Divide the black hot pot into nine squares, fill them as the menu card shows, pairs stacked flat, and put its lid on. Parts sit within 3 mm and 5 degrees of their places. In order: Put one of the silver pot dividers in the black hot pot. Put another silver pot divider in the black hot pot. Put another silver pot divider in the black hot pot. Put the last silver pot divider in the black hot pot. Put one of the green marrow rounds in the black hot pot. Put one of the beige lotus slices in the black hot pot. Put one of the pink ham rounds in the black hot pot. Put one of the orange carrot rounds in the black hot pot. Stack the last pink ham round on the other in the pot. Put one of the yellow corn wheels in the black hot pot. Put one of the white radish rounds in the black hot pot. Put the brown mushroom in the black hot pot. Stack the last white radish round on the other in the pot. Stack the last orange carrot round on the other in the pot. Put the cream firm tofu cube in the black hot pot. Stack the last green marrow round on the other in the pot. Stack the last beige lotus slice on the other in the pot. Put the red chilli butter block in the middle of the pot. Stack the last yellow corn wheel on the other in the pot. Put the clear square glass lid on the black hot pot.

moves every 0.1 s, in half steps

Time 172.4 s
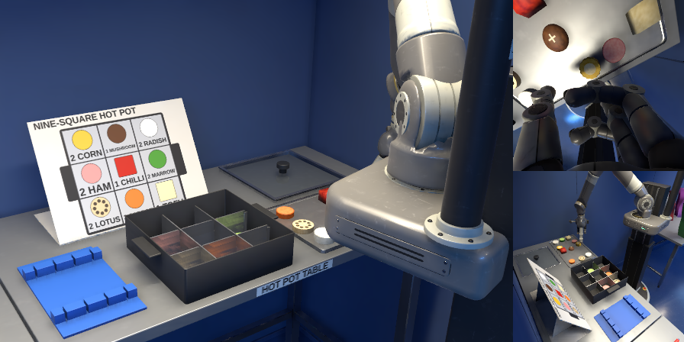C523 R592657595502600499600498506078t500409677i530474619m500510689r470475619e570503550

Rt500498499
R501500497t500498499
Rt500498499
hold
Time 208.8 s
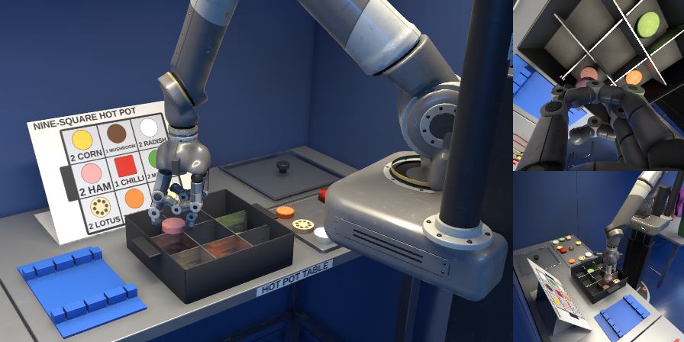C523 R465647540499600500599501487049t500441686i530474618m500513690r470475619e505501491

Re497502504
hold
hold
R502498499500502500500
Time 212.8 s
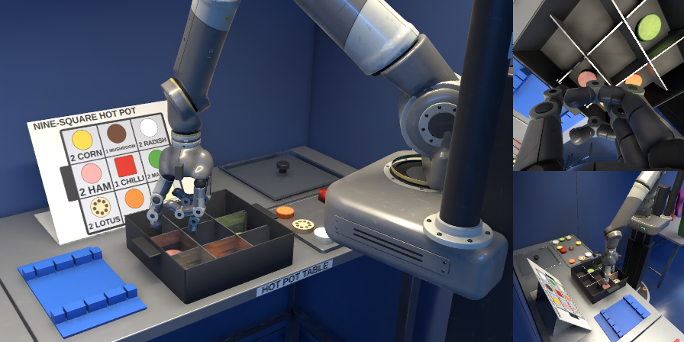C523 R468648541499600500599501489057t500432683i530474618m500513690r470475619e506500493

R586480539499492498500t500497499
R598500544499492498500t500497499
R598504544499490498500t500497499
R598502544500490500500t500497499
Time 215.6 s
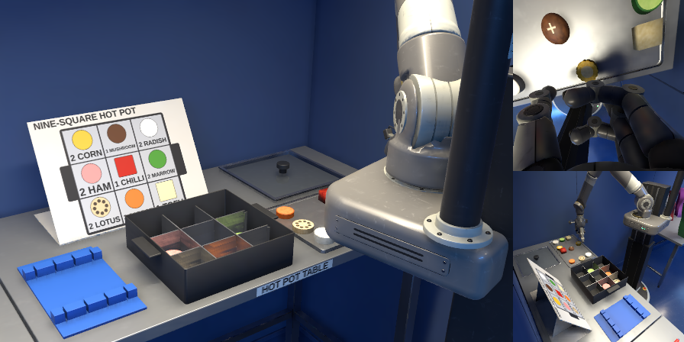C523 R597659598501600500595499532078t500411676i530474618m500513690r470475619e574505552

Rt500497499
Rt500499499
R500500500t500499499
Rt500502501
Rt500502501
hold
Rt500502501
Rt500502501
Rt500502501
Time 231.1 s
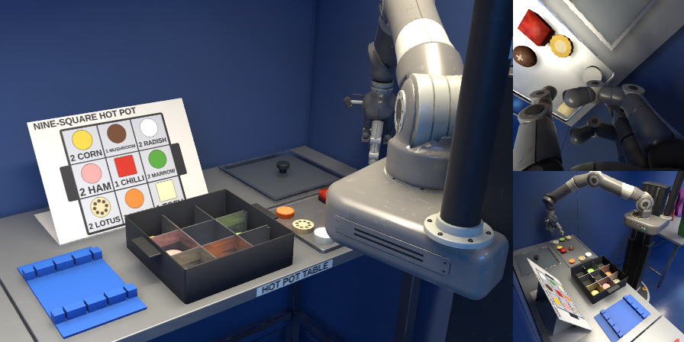C523 R590650658501600503523497597079t500412677i530474618m500514690r470475619e578535569

R521536518502484499500t500497499
R506522503502490499500t500497499
R502506499t500497499
Rt500497499
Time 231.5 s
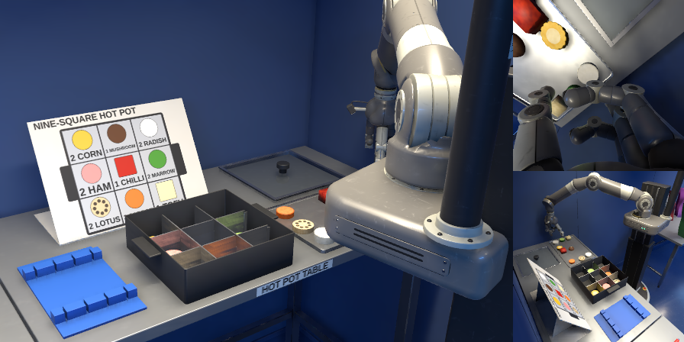C523 R593655660501600503515497599082t500409675i530474618m500514690r470475619e581541571

R498500501t500497499
Rt500497499
Rt500499499
Rt500499499
Rt500502501
Rt500502501
hold
Rt500502501
Rt500502501
Rt500502501
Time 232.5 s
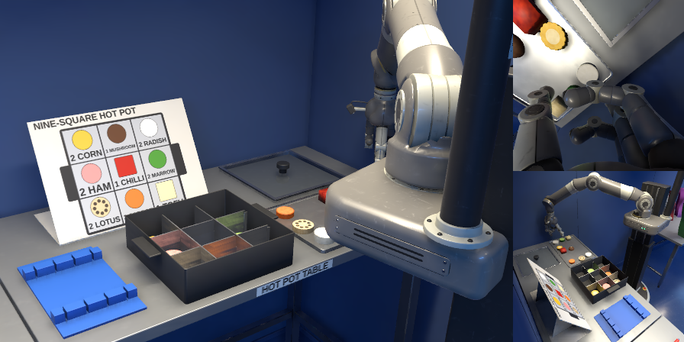C523 R593655661501600503515497599082t500409676i530474618m500514690r470475619e581541571

Rt500502501
Rt500502501
Rt500502501
Rt500503501
hold
R500502500t500505502
R494514501t500505502
R488530502t500505502
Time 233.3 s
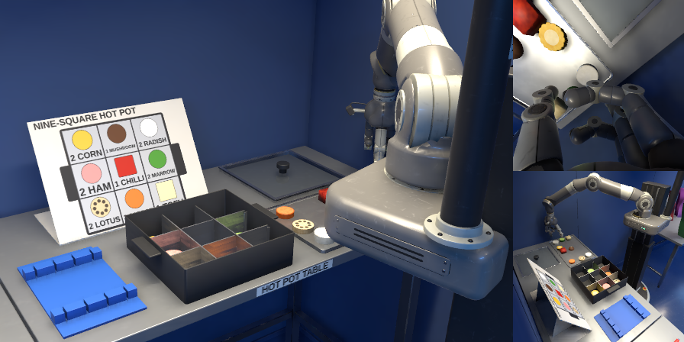C523 R592657661501600503515497599076t500415678i530474618m500514690r470475619e580542571

R484544504t500505502
R484550504t500505502
R489542501t500505502
R496532500t500505502
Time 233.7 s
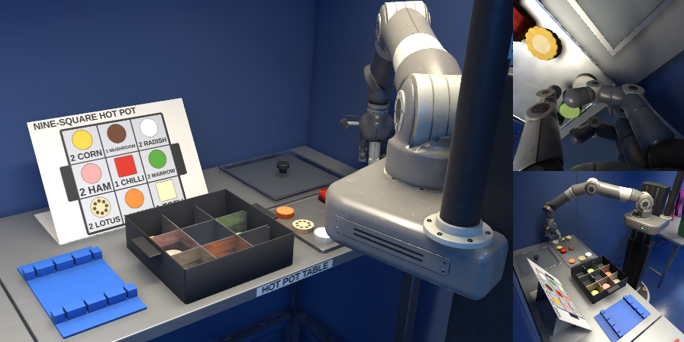C523 R589667661501600503515497599071t500420680i530474618m500514690r470475619e579549573

R497526499501500502500t500505502
R499522498t500505502
R501514497t500506502
Rt500506502
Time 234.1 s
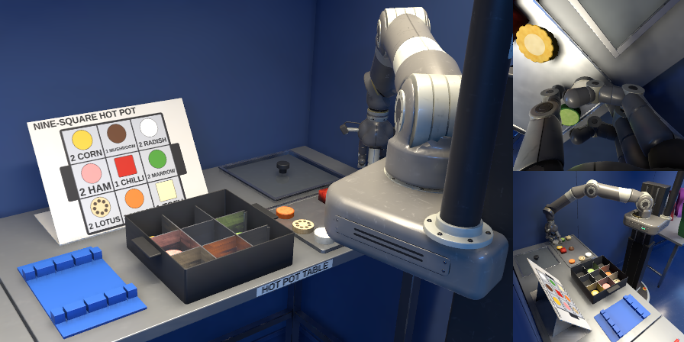C523 R589671661500600503515497599065t500426682i530474618m500514690r470475619e579553574

R500498500t500506501
Rt500506501
hold
R500500500t500504501
Rt500504501
Rt500504501
Rt500504501
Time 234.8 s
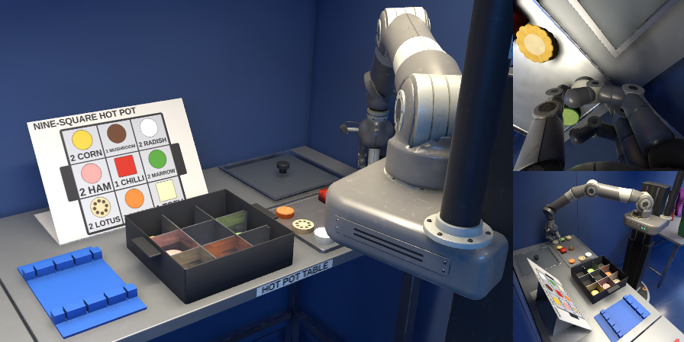C523 R589671661500600503515497599056t500435684i530474618m500514690r470475619e580552574

Rt500504501
Rt500504501
Rt500504501
Rt500504501
Rt500504501
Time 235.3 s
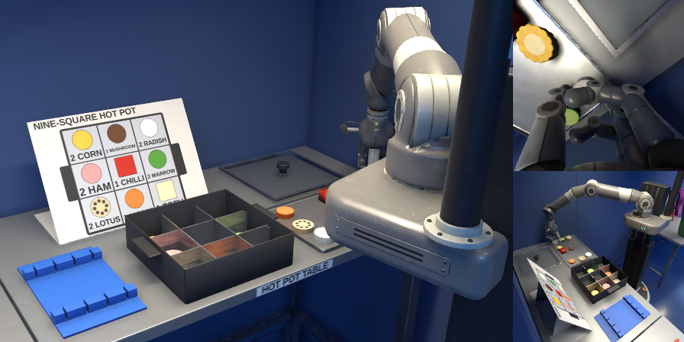C523 R589671661500600503515497599052t500440686i530474618m500515690r470475619e580552574

Rt500504501
Rt500504501
Rm500499500
Rm500498500
Rt500502500m500497500
hold
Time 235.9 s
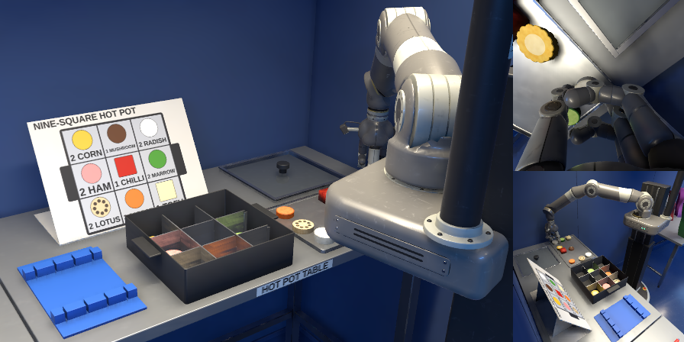C523 R589671661500600503515497599051t500442686i530474618m500516690r470475619e580552574

hold
R500492500
R500480500
R500464500
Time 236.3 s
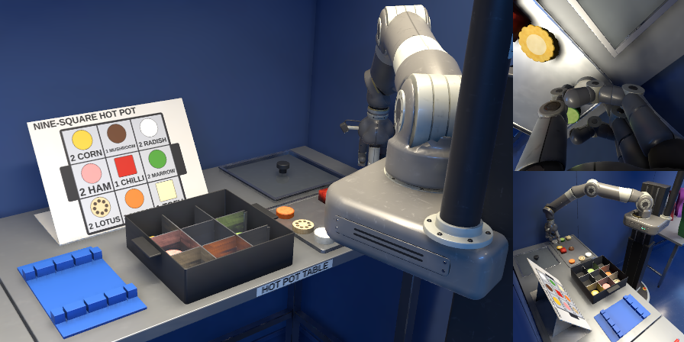C523 R589669661500600503515497599050t500441686i530474618m500515690r470475619e579551573

R501454497
R500456500
R499468498
R500482500
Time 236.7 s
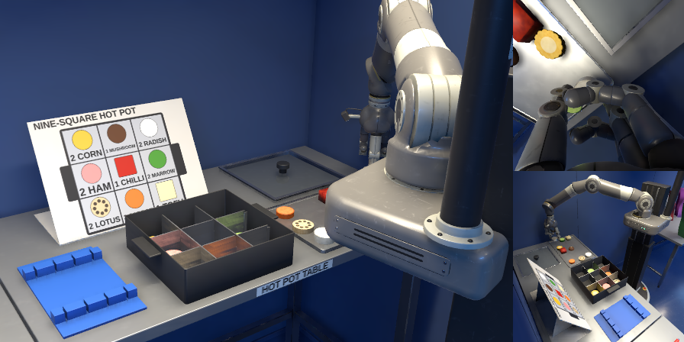C523 R589660661500600504515496599050t500441686i530474618m500515690r470475619e579544572

hold
hold
hold
R500488500500494500500
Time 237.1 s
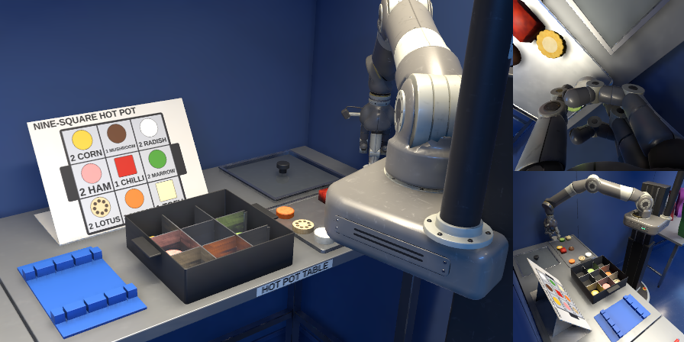C523 R589659661500600503515497599050t500441686i530474618m500515690r470475619e579544572

R500474500500484500500
R498460497500474500500
R493454492500468500500e511462487
R486454487500464500500e510458485
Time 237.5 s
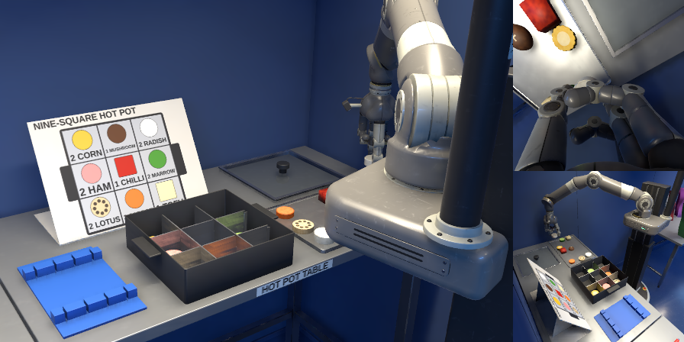C523 R588650660500600504494496600050t500441686i530474618m500515690r470475619e581538570

R480460481498462501500
R471472477497462499500
R465482474499464498500
R456490470500464500500
